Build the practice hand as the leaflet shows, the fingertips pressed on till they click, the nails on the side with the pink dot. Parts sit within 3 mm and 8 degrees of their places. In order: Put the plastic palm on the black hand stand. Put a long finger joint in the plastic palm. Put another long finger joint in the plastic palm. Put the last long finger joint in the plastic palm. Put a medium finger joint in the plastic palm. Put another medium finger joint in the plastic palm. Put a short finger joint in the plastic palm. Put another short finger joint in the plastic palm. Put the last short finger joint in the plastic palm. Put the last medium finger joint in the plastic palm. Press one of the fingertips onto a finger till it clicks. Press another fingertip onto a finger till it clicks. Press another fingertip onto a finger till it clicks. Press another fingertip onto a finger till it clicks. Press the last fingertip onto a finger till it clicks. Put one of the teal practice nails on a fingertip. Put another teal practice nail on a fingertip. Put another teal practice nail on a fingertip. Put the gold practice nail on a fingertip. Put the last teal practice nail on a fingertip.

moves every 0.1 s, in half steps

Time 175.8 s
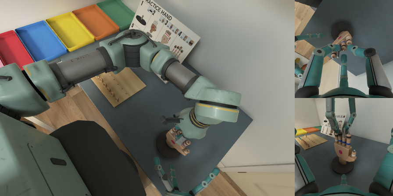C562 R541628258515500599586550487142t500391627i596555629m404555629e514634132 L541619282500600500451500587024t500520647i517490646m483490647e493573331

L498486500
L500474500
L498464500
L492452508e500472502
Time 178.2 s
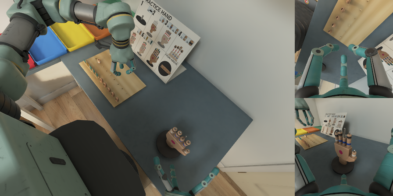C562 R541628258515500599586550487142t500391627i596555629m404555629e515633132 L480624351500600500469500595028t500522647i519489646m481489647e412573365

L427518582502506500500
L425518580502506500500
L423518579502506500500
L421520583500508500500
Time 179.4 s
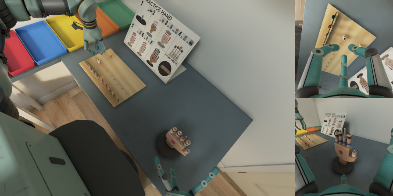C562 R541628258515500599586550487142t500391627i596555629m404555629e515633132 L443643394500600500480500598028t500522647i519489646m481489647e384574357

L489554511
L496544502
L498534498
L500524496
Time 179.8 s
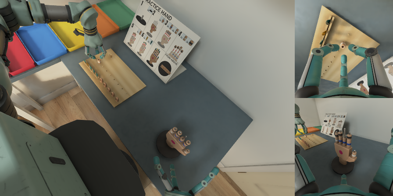C562 R541628259515500599586550487142t500391627i596555629m404555629e515633132 L441653395500600500480500598028t500522647i519489646m481489647e384577357

L500516496
hold
L500500496
hold
hold
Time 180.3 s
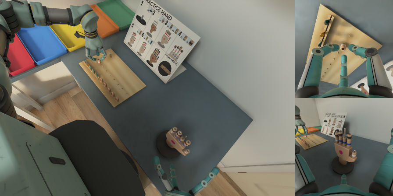C562 R541628258515500599586550487142t500391627i596555629m404555629e515633132 L442655395500600500480500598028t500522647i519489646m481489647e385578357

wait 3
L502496496
hold
hold
L500496496
hold
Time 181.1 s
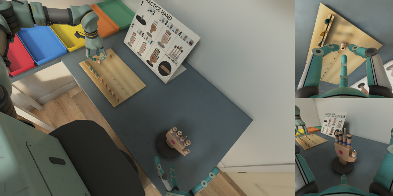C562 R541628258515500599586550487142t500391627i596555629m404555629e515633132 L442655394500600500480500598028t500522647i519489646m481489647e385578357

hold
L500498498
L502502496
L502510496
L500514496
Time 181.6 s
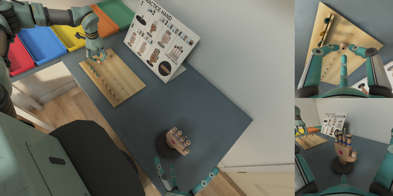C562 R541628258515500599586550487142t500391627i596555629m404555629e515633132 L442656394500600500480500598028t500522647i519489646m481489647e385578357

L500516496
L500516498
L500512498500502500500
L498508498
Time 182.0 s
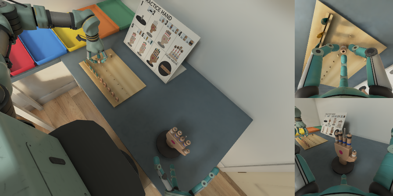C562 R541628258515500599586550487142t500391627i596555629m404555629e515633132 L442660394500600500481500598028t500522647i519489646m481489647e386580357

hold
hold
hold
Lt500495500i497502500m504502500
Lt500494500i496502500m505503500
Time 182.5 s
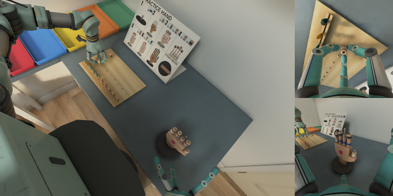C562 R541628258515500599586550487142t500391627i596555629m404555629e515633132 L442660394500600500481500598025t500520647i518489646m482490647e386580357

Li496502500m505503500
Lt500494500i496503500m505503500
Lt500494500i496503500m505503500
Lt500494500i496503500m505503500
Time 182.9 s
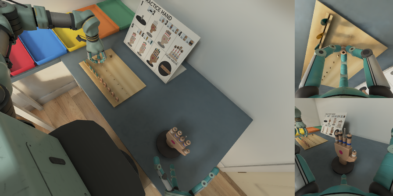C562 R541628258515500599586550487142t500391627i596555629m404555629e515633132 L442660394500600500481500598014t500514647i514492647m487493648e386580357

Lt500498499i499501499m503501498
Lt500495496i494504496m508504495
Lt500491494i488507493m513508492
Lt500489494i486508492m514509491
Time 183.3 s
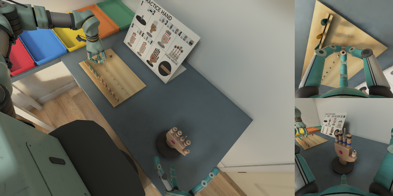C562 R541628258515500599586550487142t500391627i596555629m404555629e515633132 L442660394500600500481500598011t500513646i513493646m489493647e386580357

hold
Li487507493
L498496498
L498492498
L498486498
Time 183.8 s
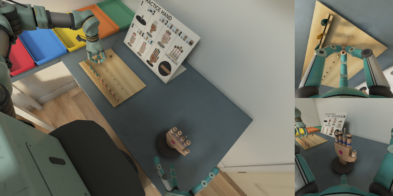C562 R541628258515500599586550487142t500391627i596555629m404555629e515633132 L442660394500600500481500598011t500513646i513493646m489493646e386580357

L500476498
L500468498
L500458496
L502450496
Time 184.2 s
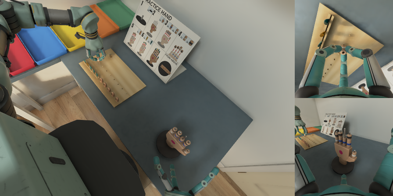C562 R541628258515500599586550487142t500391627i596555629m404555629e515633132 L442655394500600500481500598011t500513646i513493646m489493646e385578357

L502440494
L504432494
L513422485
L524418473
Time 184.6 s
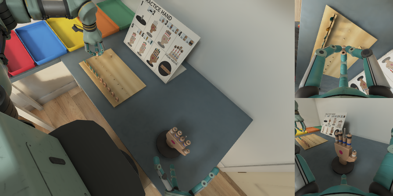C562 R541628258515500599586550487142t500391627i596555629m404555629e515633132 L443643393500600500481500598011t500513646i513493646m489493646e383575357

L537420456
L546430441
L556444427
L563456418e537488516
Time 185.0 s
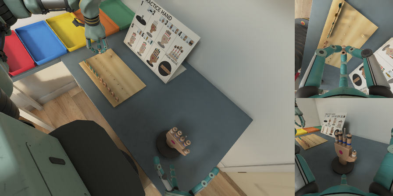C562 R541628258515500599586550487142t500391627i596555629m404555629e515633132 L451630384500600500481500598011t500513646i513493646m489493646e386572358

L569464416i487506493m513509492
L573468414
L573468416
L573468414
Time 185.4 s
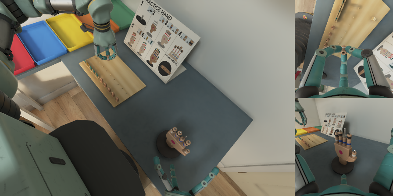C562 R541628258515500599586550487142t500391627i596555629m404555629e515633132 L465624368500600500481500598011t500513646i512493646m488493646e395571361

L571470412498498500500
L572470410
L574474408
L576476408
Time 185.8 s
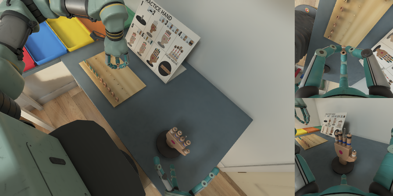C562 R541628258515500599586550487142t500391627i596555629m404555629e514633132 L479619352500600500480500598011t500513646i512493646m488494646e411570365

L580474411
L581470415
L577466415
L573468414
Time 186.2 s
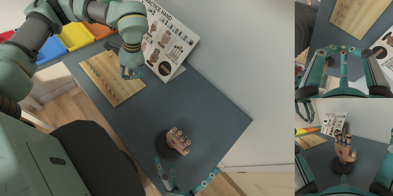C562 R541628258515500599586550487142t500391627i596555629m404555629e514633132 L494614335500600500480500598011t500513646i512493646m488494646e432569365

L573468412
L575468412
L574470410
L573474412
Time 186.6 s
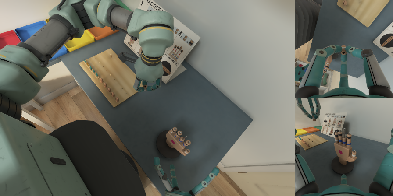C562 R541628258515500599586550487142t500391627i596555629m404555629e514633132 L508609319499600500480500598011t500513646i512493646m488494646e454566360

L569476414
L567480414
L567484418
L567490422
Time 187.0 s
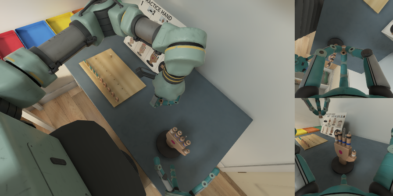C562 R541628258515500599586550487142t500391627i596555629m404555629e514633132 L522605303499600500480500598011t500513646i512493646m488494646e473564350

L564494428
L558500431
L552502437
L546502441
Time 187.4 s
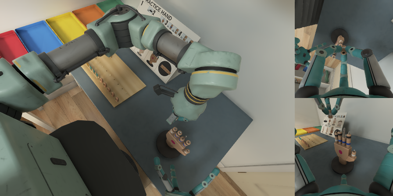C562 R541628258515500599585550487142t500391627i596555629m404555629e514633132 L534605290499600500480500598011t500513646i512493646m488494646e487563338

L541502446
L537504452i488507493m512510492
L532506460
L528508468
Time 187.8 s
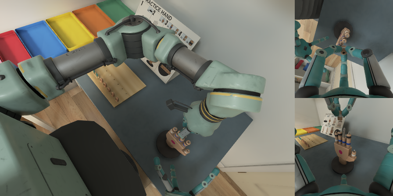C562 R541628258515500599586550487142t500391627i596555629m404555629e514634132 L542606280499600500480500598011t500513646i512493645m488494646e495562329

L519512479500500500500
L509516489
L502514496
L498510500
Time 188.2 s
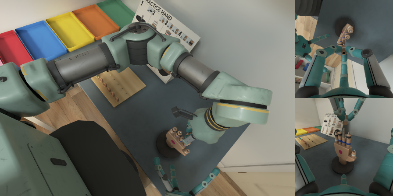C562 R541628258515500599586550487142t500391627i596555629m404555629e514634132 L545609277499600500480500598011t500513646i512493645m488494646e497564326

L496504502
hold
hold
Li489507494m514508492
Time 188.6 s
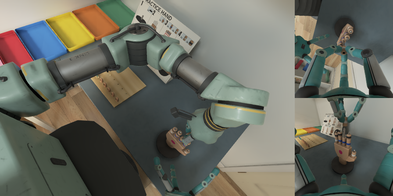C562 R541628258515500599586550487142t500391627i596555629m404555629e514634132 L545610277499600500480500598011t500513646i512493645m488494646e497565326

hold
hold
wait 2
L496498502
hold
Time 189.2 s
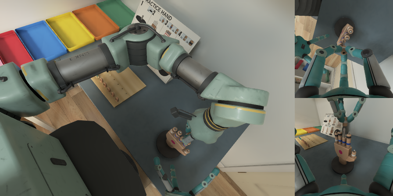C562 R541628258515500599586550487142t500391627i596555629m404555629e514634132 L545610278499600500480500598011t500513646i512493645m488494646e497565326

L496498502
L496498502
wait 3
L496500500
hold
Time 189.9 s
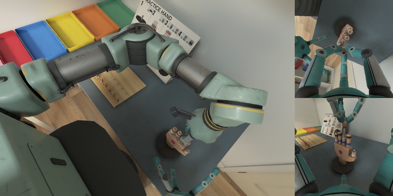C562 R541628258515500599586550487142t500391627i596555629m404555629e514634132 L545610278499600500480500598011t500513646i512493645m488494646e497565327

L496502500
L496502500
L496504500
L496504502
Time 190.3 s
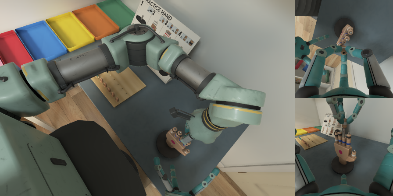C562 R541628258515500599586550487142t500391627i596555629m404555629e514634132 L545611278499600500480500598011t500513646i512493645m488494646e497566327

L496504502
L498504500
L498506500
L496508500
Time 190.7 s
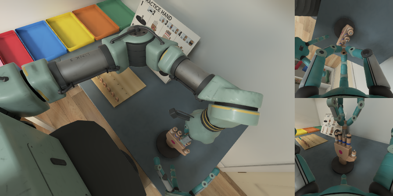C562 R541628258515500599586550487142t500391627i596555629m404555629e514634132 L545613278499600500480500598011t500513646i512493645m488494646e497567327

L496508502
L496508502
L496508500
L496508500
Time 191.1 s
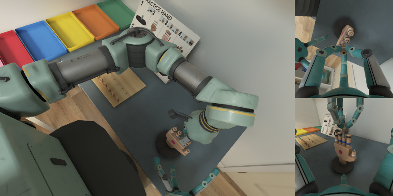C562 R541628258515500599586550487142t500391627i596555629m404555629e514634132 L545615278499600500480500598011t500513646i512493645m488494646e496568327

L496508500
hold
L496502502
hold
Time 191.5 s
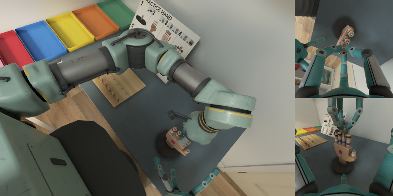C562 R541628258515500599586550487142t500391627i596555629m404555629e514634132 L544616278499600500480500598011t500513646i512493645m488494646e496569327

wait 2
Lt500492496i491505496m510507494
Lt500497499i497502499m504503498
Lt500501500i501500500m499500500
Lt500502500i502499500m498499500
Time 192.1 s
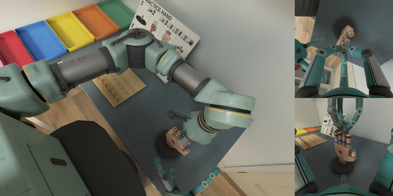C562 R541628258515500599586550487142t500391627i596555629m404555629e514634132 L544616278499600500480500598013t500514647i513493646m487493647e496569327

Lt500503500i503498500m497498500
Lt500504500i503498500m497498500
Lt500503500
Lt500503500m498499500
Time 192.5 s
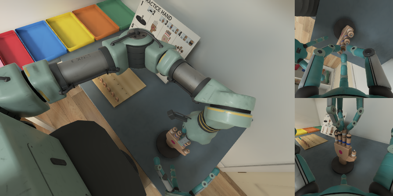C562 R541628258515500599586550487142t500391627i596555629m404555629e514634132 L544616278499600500480500598020t500518647i516491646m484491647e496569327

Lm499499500
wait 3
L496492500t500502500i502499501m498499500
L498486502e502498498
L498472502i502499500e502490498
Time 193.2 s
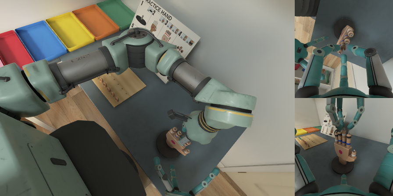C562 R541628258515500599586550487142t500391627i596555629m404555629e514634132 L544615278499600500480500598025t500521647i518490647m482490647e496569327

L498464504
L485456515
L468462530
L449476549
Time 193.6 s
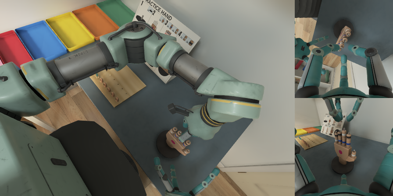C562 R541628258515500599586550487142t500391627i596555629m404555629e514634132 L542609281500600500480500598027t500521647i518489646m481490647e494565330

L434494564500498500500
L423506576
L417514581500498500500
L415518579500498500500
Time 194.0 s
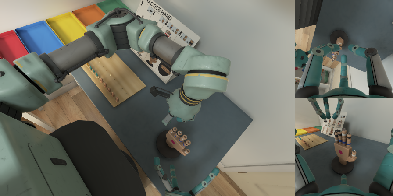C562 R541628258515500599586550487142t500391627i596555629m404555629e514634132 L529609294500600500479500598027t500521647i519489646m481490647e482566343

L413522577
L413522575
L415524573500498502500
L414526571
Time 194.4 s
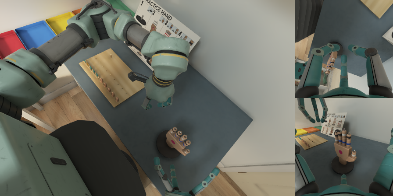C562 R541628258515500599586550487142t500391627i596555629m404555629e514634132 L513614308500600500478500598027t500521647i519489646m481490647e464570355

L414528571500498500500e393528544
L412528571
L414528571500498500500
L416526569
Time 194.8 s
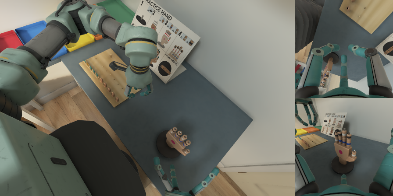C562 R541628258515500599586550487142t500391627i596555629m404555629e514634132 L497619322500600499477501597027t500521647i519489646m481490647e442575363

L416528569502498500500
L414530569502498500500
L414532569
L414532569500498502500
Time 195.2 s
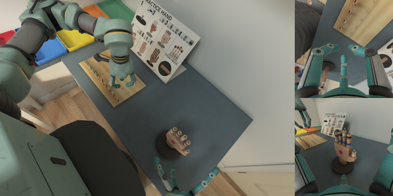C562 R541628258515500599586550487142t500391627i596555629m404555629e514634132 L481625335501600500476500597027t500521647i519489646m481490647e419577365

L414530571
L414530571500498500500
L414532569
L418540563502498500500
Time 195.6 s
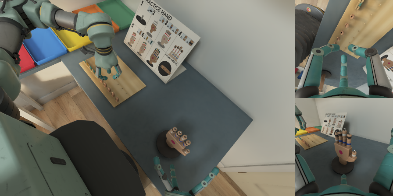C562 R541628258515500599586550487142t500391627i596555629m404555629e514634132 L465632349500600499475501597027t500521647i519489646m481490647e396577361

L427546556
L441552545500498500500
L456556533500498500500
L473556520
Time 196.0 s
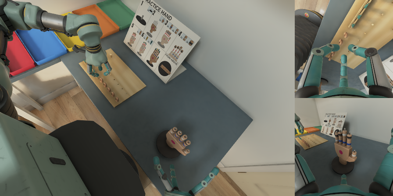C562 R541628258515500599586550487142t500391627i596555629m404555629e514634132 L453642358500600499473501596027t500521647i519489646m481490647e383577357

L483554511
L490546505
L492538502
L496526500
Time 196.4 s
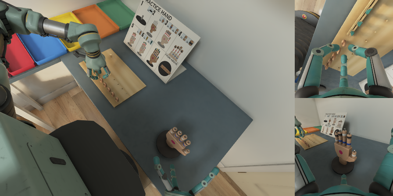C562 R541628258515500599586550487142t500391627i596555629m404555629e514634132 L451651360500600500473500596027t500521647i519489646m481490647e382579356

L498518498
hold
hold
hold
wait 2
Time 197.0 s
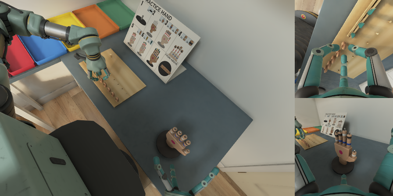C562 R541628258515500599586550487142t500391627i596555629m404555629e514634132 L451654360500600500473500596027t500521647i519489646m481490647e382580356

L500498496
L502498494
hold
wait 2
L498500498
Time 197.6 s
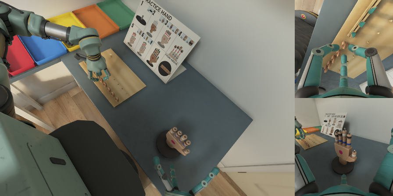C562 R541628258515500599586550487142t500391627i596555629m404555629e514634132 L451654360500600500473500596027t500521647i519489646m481490647e382580356

L498504500
L498510500
L498514500
L498518500
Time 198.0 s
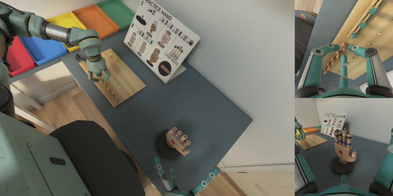C562 R541628258515500599586550487142t500391627i596555629m404555629e514634132 L451656360500600500473500596027t500521647i519489646m481490647e383581356

L500520500
L500520500
L500518500
L500512500502500500500
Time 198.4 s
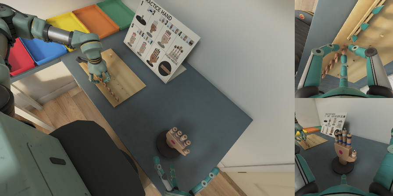C562 R541628258515500599586550487142t500391627i596555629m404555629e514634132 L451660360500600500473500596027t500521647i519489646m481490647e383582356

L502508500
hold
L500500498
hold
hold
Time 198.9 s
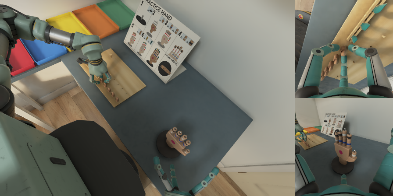C562 R541628258515500599586550487142t500391627i596555629m404555629e514634132 L451662361500600500473500596027t500521647i519489646m481490647e384583356

Lt500495500i496502500m505503500
hold
Lt500495500m505503500
Lt500495500i496502500m505503499
